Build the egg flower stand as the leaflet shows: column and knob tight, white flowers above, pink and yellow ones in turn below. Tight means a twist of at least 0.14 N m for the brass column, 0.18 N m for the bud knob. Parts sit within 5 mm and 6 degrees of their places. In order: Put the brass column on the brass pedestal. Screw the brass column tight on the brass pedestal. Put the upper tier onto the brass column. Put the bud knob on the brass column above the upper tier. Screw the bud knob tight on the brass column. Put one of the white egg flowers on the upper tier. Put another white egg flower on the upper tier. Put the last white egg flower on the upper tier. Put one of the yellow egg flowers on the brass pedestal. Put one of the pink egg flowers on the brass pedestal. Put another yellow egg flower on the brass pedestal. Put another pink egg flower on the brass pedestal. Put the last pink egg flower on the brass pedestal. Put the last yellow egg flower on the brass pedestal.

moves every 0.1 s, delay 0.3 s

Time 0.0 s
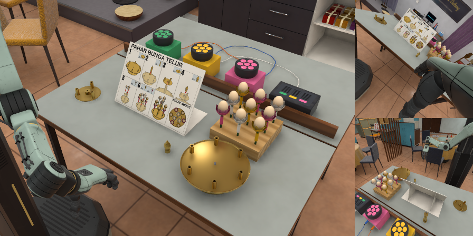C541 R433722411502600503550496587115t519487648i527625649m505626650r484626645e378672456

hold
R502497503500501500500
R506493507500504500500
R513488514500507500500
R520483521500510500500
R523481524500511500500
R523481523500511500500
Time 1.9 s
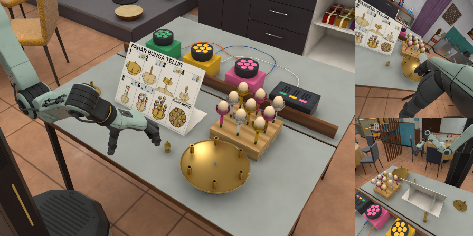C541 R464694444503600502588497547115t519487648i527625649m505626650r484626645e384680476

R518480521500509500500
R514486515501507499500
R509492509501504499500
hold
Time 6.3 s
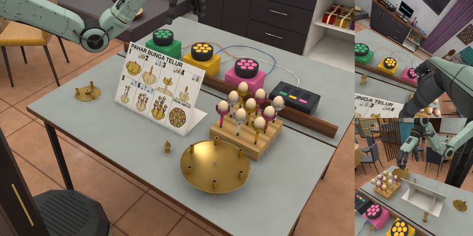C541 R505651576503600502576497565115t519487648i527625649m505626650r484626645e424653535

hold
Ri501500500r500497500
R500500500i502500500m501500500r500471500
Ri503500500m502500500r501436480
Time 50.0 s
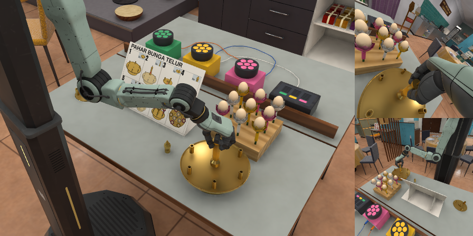C541 R534722469504600502600496497015t518537649i530571650m509572649r486552567e427682499

Rt504527491i497486495m499489495
R500501499500500500500
hold
hold
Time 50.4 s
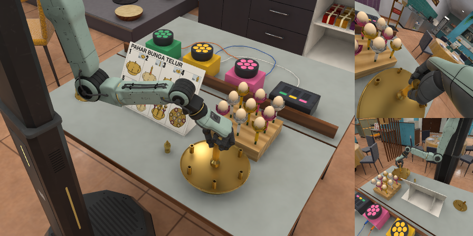C541 R534722469505600501598495481015t517537649i531570650m509573649r486552567e425682501

R501502500500504500500
R501502500500509500500
R500502500500513500500
R500502500500516500500
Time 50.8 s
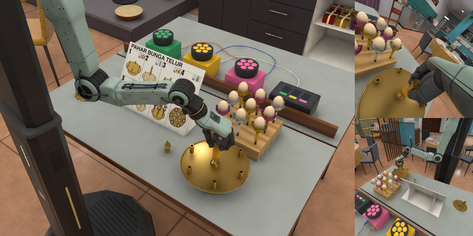C541 R534722469505600501598495481015t518537649i530571650m509573649r486552567e425682501

R500502500500518500500
R500502500500519500500
R500502500500519501500
R500502499500518501500t505527491
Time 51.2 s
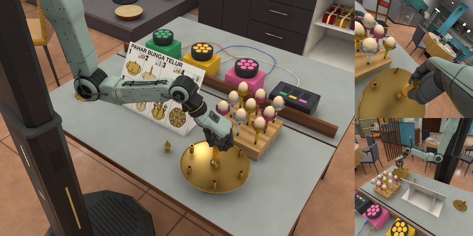C541 R534722469505600501593495464015t518537649i530571650m509573649r486552567e424682502

R500502499499518500500
R500501500499518500500
R500501500500518501500
R500501499500519501500
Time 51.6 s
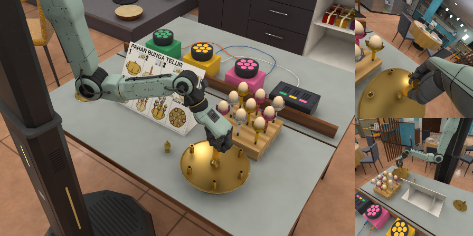C541 R534722469505600499579496439015t518537649i530571650m509573649r486552567e425682503

R500501500500519500500
R500501500500518500500
R500501499500518501500
R500501499500518501500
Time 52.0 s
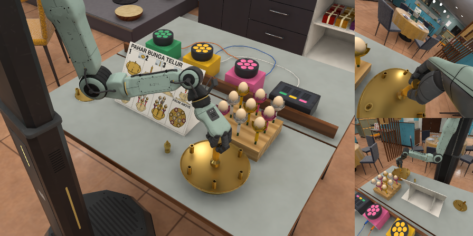C541 R535722469505600498559495420016t519537649i530571650m509572649r486552567e429682504

R501501500500518501500
R501501500500518500500
R501501500500518500500
R501501500500518501500
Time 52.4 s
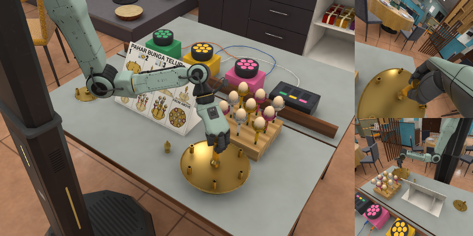C541 R535722469504600496535495406016t519537649i530571650m509572649r486552567e435681504

R501501500500518501500t506527491
R500501500500518500500
R500501500500518500500
R501501500501518501500
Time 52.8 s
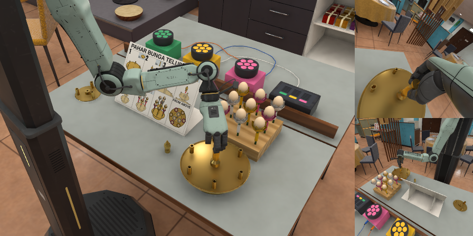C541 R535722469503600495508495400016t518537649i530571650m509573649r486552567e442678504

R501501500501515501500
R501500500500510500500
R501500500500505500500
hold
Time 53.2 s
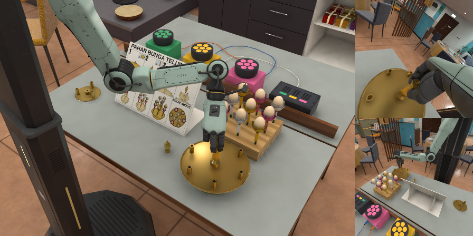C541 R535722469502600495480495402016t519537649i530571650m509572649r486552567e450675504

hold
hold
hold
R501501500t503514496i499492497m500494498
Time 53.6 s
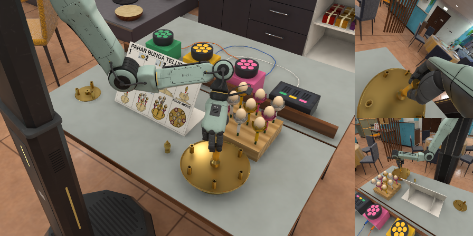C541 R535722469501600495471495404016t519537649i530571650m509573649r486552567e454674504

Rt500499500i500499500m500499500
Ri500501500m500501500
hold
Rt501500500i499501500m500501500
Ri500501500m500501500
Rt500496500i500505500m500505500r500500501
Rt500492499i500512499m500510499r500498505
Rt500490499i500514499m500513499r500497508
Rt500491499i500512499m500511500r500497508
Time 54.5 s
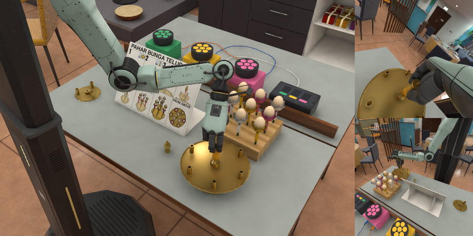C541 R536723469501600495471495404021t519534649i530573651m509575650r486552567e454674504

Rt500495500i500506500m500505501r500499507
Rr500500505
R500500500500498501500t501500501
R500499500501494502500
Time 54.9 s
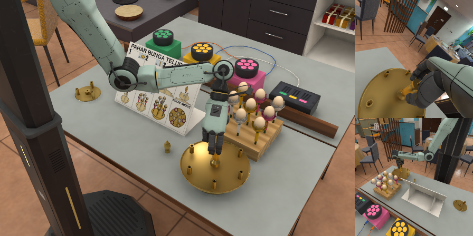C541 R536723469501600495471496404043t519525648i530587650m509588649r486549575e454674504

R500499500501489502500
R500500500500484501500
R499500500500477500500
R499500500500468500500
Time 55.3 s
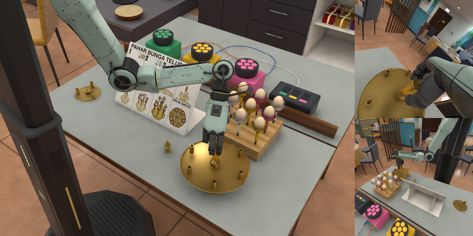C541 R536722469500600496475496403047t519523649i530589650m509589650r486549579e453674504

R499501500500463500500
R499501500500462499500
R499500500500463499500
R499500499500465499500
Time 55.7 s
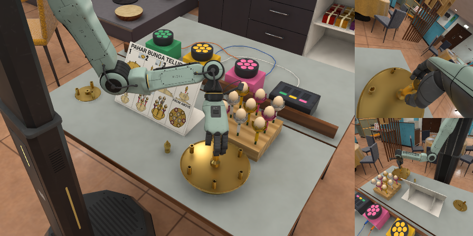C541 R536722469500600496510496401046t520523649i530589650m509589650r486549579e444678504

R499500499500467499500
R500500500500469499500
R500499500501470499500
R499499500501471499500
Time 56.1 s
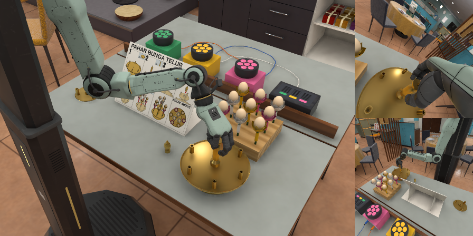C541 R535723469501600496562496421046t520523649i530589650m509589650r486549579e430681504

R500500500500471499500
R500500500500471500500
R500500500501471500500
R500500500501470500500
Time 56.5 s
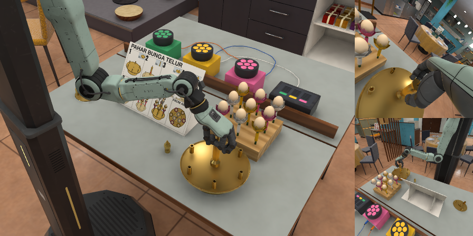C541 R534722469503600498590496457046t520523649i530589650m509589650r486549579e425682502

R500500499501470500500
R500500499501468500500
R500500499500467500500
R500500500500465500500
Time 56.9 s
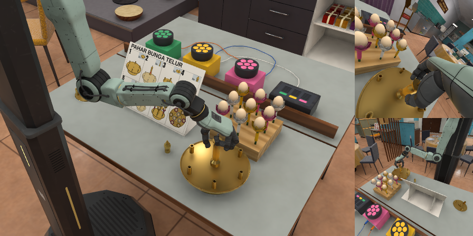C541 R534722469504600499600496501046t520523649i530589650m509589650r486549579e427682499

R500500500501462501500
R500500499501461501500
R501500500500460501500
R500500500500460501500
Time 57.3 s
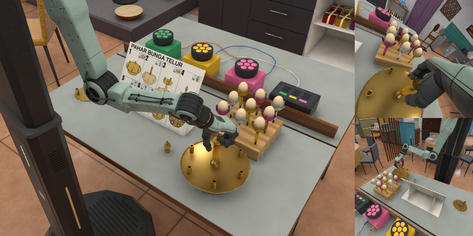C541 R534723468505600501587496550046t520523649i530589650m509589650r486549579e436679492

R500499500500461502500
R500499501501467502500
R500499501501475501500
R499499500500485501500
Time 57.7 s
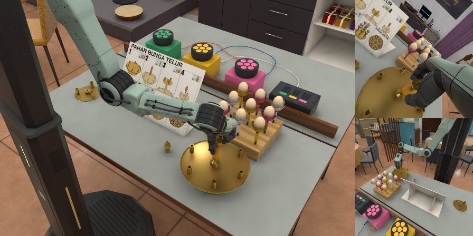C541 R534723468503600503543496590046t520523649i530589650m509589650r486549579e451672483

hold
R499500500
hold
R500500500500500500500t500502499m500499500
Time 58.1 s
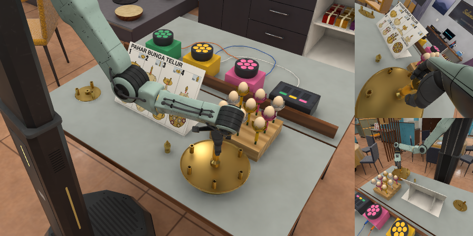C541 R535722467501600504506496600046t520523649i530589650m509589650r486549579e462665478

Rt500505499i500497500m500496500
Rt500506500i500496500m500495500
Rt500504500i500496500m500495500
Rt500503500i500496500m500495500
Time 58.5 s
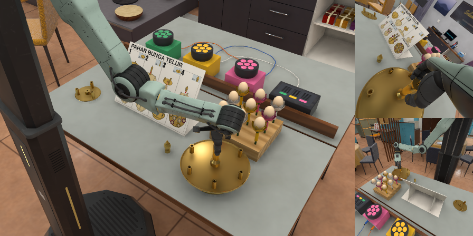C541 R535723467501600504505496600046t520524649i530589650m509589650r486549579e463665478

Rt500504500i500496500m500495500
Ri500496500m500495500
Rt499503500i500496500m500495500
Rt499504500i500496500m500495500
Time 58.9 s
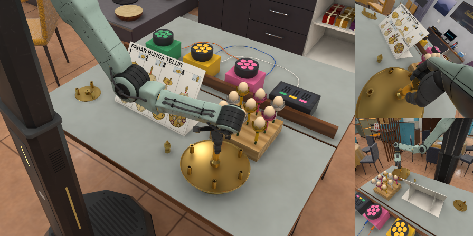C541 R535723467501600504505496600035t520529649i530585650m509583650r486549579e462665478

Ri500496500m500495500
Rt500504500i500496500m500495500
Rt500499500i500496500m500495500
Ri500496500m499500500
